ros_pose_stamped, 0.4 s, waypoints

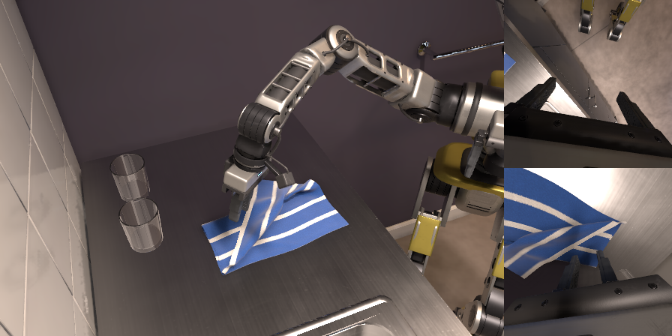R 508 -513 994, 17 -15 -97, 98 -5 17, 32. L 337 -55 1101, 0 0 -100, 0 100 0, 110. Camera 1041 -223 1637, -68 -33 -66, -41 91 -3
right_pose: {position: {x: 0.5080, y: -0.5133, z: 0.9943}, orientation: {x: 0.723, y: 0.682, z: 0.008, w: 0.113}}
right_gripper: {position: 0.0316}
left_pose: {position: {x: 0.3371, y: -0.0547, z: 1.1015}, orientation: {x: 0.000, y: -1.000, z: 0.000, w: 0.000}}
left_gripper: {position: 0.1100}

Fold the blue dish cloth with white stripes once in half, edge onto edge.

right_pose: {position: {x: 0.4413, y: -0.5300, z: 0.9901}, orientation: {x: 0.861, y: 0.504, z: 0.016, w: 0.071}}
left_pose: {position: {x: 0.3370, y: -0.0547, z: 1.1015}, orientation: {x: 0.000, y: -1.000, z: 0.000, w: 0.000}}
